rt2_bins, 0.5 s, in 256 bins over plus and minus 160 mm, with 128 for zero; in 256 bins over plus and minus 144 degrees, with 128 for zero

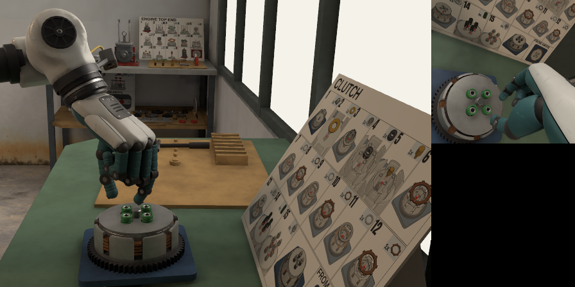R 442 -613 913, -5 1 -100, 68 -73 -4, 14, tips 15 27 124, 15 67 125, 6 43 72, -10 41 65, -21 39 59. Base. Camera 248 -1247 1175, 44 85 -28, 89 -45 4

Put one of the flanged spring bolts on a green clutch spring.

0 128 128 136 128 128 126 219 128 128 128 128 128 128 128 128 128 128 127 129 128 128 128 128 128 128
